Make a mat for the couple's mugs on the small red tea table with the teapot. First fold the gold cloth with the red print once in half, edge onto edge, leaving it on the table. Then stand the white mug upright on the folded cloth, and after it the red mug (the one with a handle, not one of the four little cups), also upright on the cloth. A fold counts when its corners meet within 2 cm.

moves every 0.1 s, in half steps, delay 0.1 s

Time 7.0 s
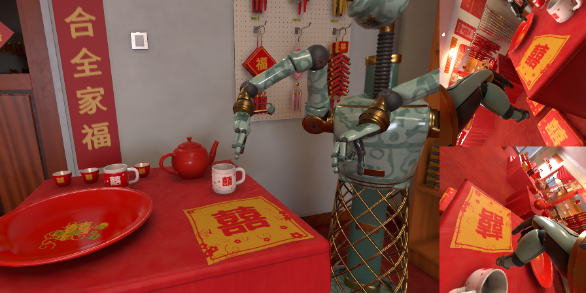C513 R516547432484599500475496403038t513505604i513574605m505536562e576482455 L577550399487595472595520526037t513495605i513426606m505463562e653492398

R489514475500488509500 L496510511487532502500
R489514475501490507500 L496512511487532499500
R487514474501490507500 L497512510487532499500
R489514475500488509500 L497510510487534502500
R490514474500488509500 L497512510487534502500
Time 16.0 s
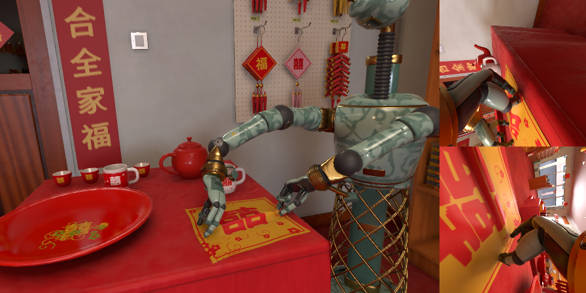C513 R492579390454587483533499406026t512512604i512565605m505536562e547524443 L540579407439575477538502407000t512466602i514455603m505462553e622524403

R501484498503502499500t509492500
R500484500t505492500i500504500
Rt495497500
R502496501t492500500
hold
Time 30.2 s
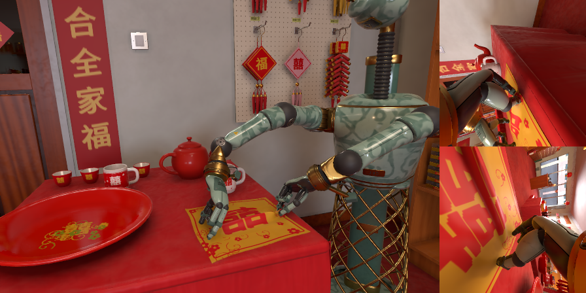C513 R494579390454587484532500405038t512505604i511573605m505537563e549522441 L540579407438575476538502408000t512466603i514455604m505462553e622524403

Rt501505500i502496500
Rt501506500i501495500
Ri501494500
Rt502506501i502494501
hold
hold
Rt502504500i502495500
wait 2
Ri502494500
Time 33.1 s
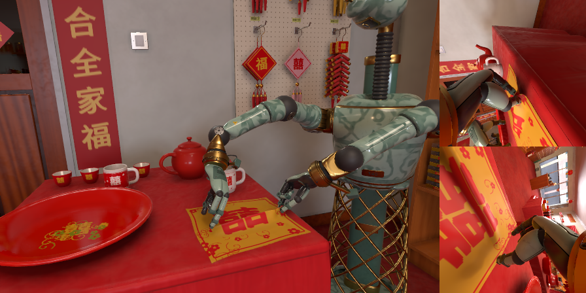C513 R496572391461591487532501405039t512504605i512576606m505537561e550517441 L541576407438575476538502408000t512466603i514455605m505462552e624520402

R533494514507500476500i500503500m500500501 L536498513t502484493i503517492
R532496513507500476500 L534498512t502480491i502520490
R532496513508500477500 L536498513t502482492i499517491
R536496513508500477500 L536498513t503484493i501516492
R536494513508500477500 L537498512t505481492i503519490m500500501
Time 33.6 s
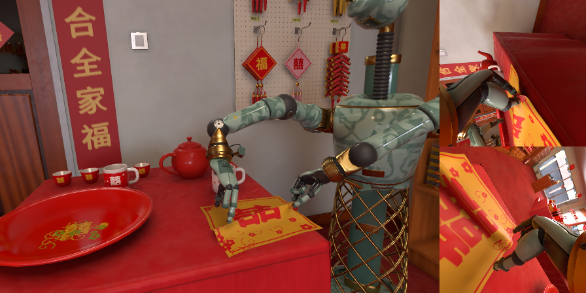C513 R504571394479598493532500405049t513497605i513581605m505537562e550516442 L550575410438575476538502408000t511466603i515456605m506462552e631514396

R534494512507500479500 L536498513t505482493i503518491
R530496512506500481500 L533498511t505486495i503514494
R524496511504500484500 L525498509
R516498509503500490500 L515500506i503515493
R509500505
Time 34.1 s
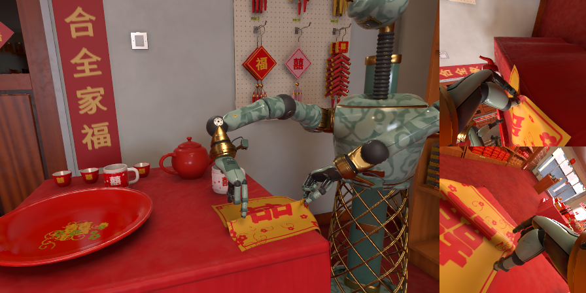C513 R512569396499600500532500405049t513497605i513581605m505537562e549516443 L558575413438575476538502408000t510466603i514455605m506462553e637512393

hold
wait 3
L502500501
L500500500
hold
hold
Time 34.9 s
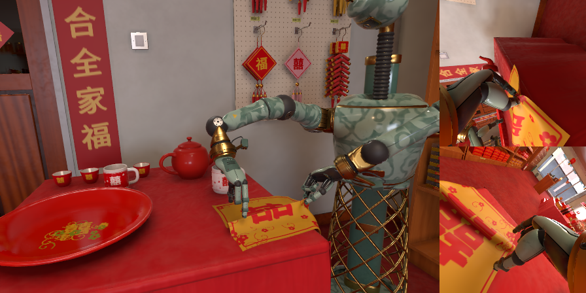C513 R512569396500600500532500405049t513497605i513581605m505537562e549516443 L558575413438575476538502407000t510466603i514456605m506462553e637512393

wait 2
Ri500501500m500500501
Rt500498500i502503500m499501511
Rt500495499i504506499m499511529
Rt500493499i505507499m498537540
Rt500494499m499546531
Rm499542514
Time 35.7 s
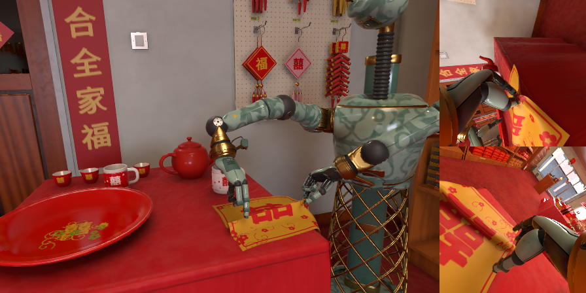C513 R512569396500600500532500405061t513493604i516587605m504546591e549516443 L558575413438575476538502408000t510466603i514456605m506462553e637512393

hold
Rm500511499
Ri500499500m500500499
Rt500508501i500491501m500490500
Rt500511501i500487501m500488500
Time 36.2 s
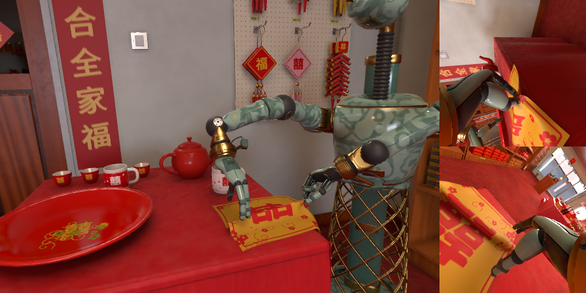C513 R512569396500600500532500405081t513490603i518589604m503588605e549516443 L558575413438575476538502407000t510466603i514456605m506462553e637512393

Rt500514500i500486500m500487500
Rt500505501i500498500m500499500
Rt500518500i500490500m500494500
Rt500504500i500497500m500499500
Rt501517499i500488500m500493500
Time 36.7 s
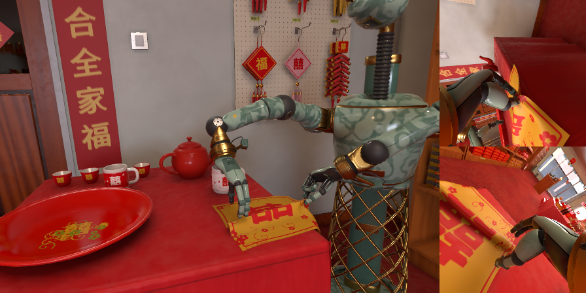C513 R512569396500600500532500405058t513504605i518575605m503576605e549516443 L558575413438575476538502407000t510466603i514456605m506462553e637512393

Rt500497499i500501500m500499500
Rt500495500
Ri500505500
R505504503
R505512503
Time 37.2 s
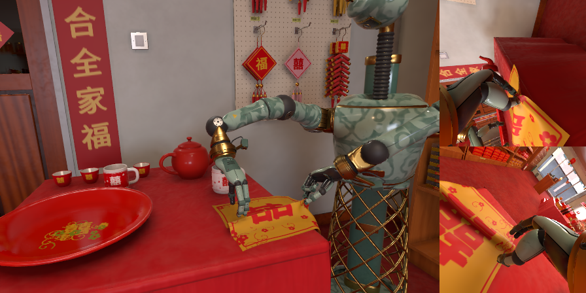C513 R512569396500600500532500405051t513508605i518571605m503572605e549516443 L558575413438575476538502408000t510466603i514456605m506462553e637512393

R503518502
R503520502
R505518503
R505518503
R505518503
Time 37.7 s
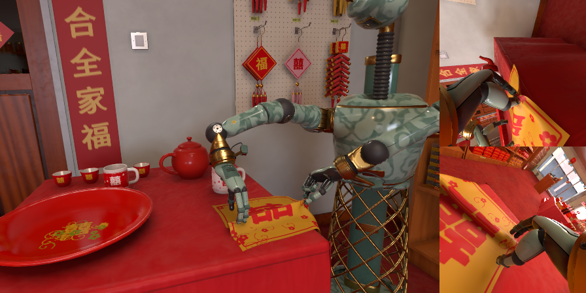C513 R512574396500600500532500405053t513507605i518572606m503572605e548519442 L558575413439575476538502408000t510466603i514456605m506462553e637512393

R505518503
R505518503
R505518503
R505512503
R504510505500500500500 L503502499
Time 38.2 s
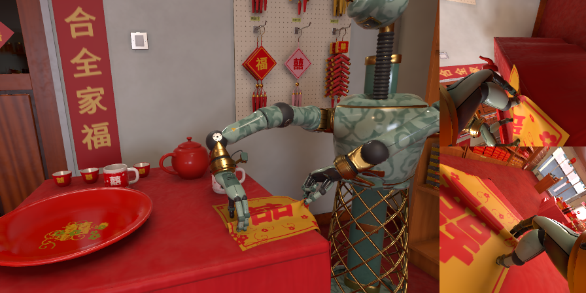C513 R512579396500600500532500405053t513506605i518572605m503572605e548521442 L558575413438575476538502408000t510466603i514456605m506462553e637512393

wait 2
Rt501501500
Rm501500501
Ri501499500m501498501
Rt500505500i500496500m500495500
hold
Rt500505500i500495500m500495500
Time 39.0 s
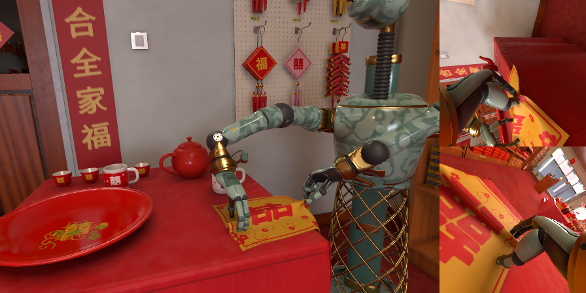C513 R512579396500600499532499405052t512506605i518571605m503571605e548522442 L558575413438575476538502408000t510466603i514456605m506462553e637512393

R503510504m500495500
Rt501501500i500495500m500495500
Rt501500500
Ri500495500m500495500
hold
Ri500495500m500495500
Rm500495500
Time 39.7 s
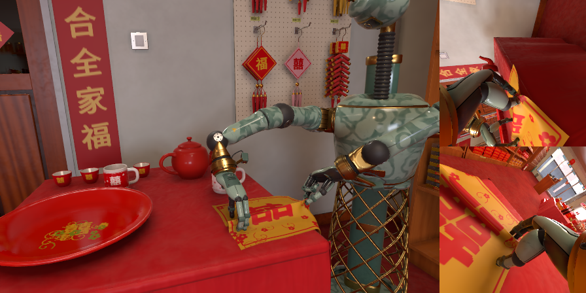C513 R512579396500600499533499405049t512504604i517568606m503565605e547522442 L559575413438575476538502408000t510466603i514456605m506462553e637512393

hold
Ri500495500m500495500
Rm500495500
Ri500495500
Ri500494500m500495500
Rm501500500
Ri500494500
Rt501504500i500496499m500499499
Rt501519498i500487497m500493498
Rt502533494i500478494m500489497
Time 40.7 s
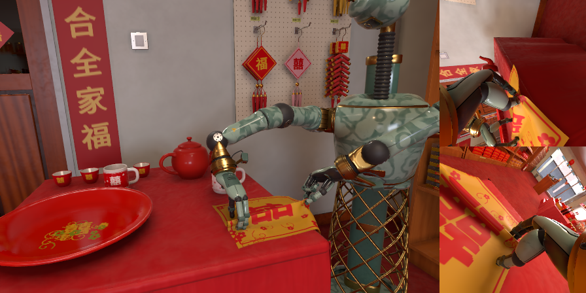C513 R512579396500600499533499405045t512505604i517565606m504561605e547522442 L559575413438575476538502407000t510466603i514456605m506462553e637512393

Rt503540490i500474492m500487496
Rt504536488i499480493m500488497
Rt503523490i499487495m500488497 L504500497
Ri499487495m500490498
Rt504521490i501485494m501492498
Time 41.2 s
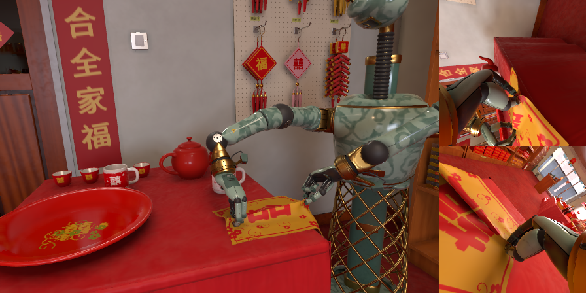C513 R512579396500600500533500405000t512532601i515544601m503545601e547523442 L558575413439575476538502408000t510466603i514456605m506462553e637512393

R503506504t504522489i501484493m501492498
Rt504524488i497484493m501492498
Rt504525487i498483492m500491497
Rt505526487i499482492m500490497
R503508504t504528486i498482491m499490496
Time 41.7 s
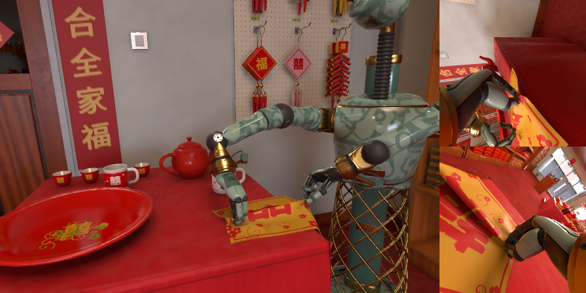C513 R512579396500600499533499405000t512531602i518541602m505541603e547522442 L558575413438575476538502408000t510466603i514456605m506462553e637512393

Rt505529485i498481490m500490495
Rt505530484i498480489m501490495
Rt505531484m501489495
Ri498480489
Rt506532483m501489494
Rt506533482i497480488m501488494
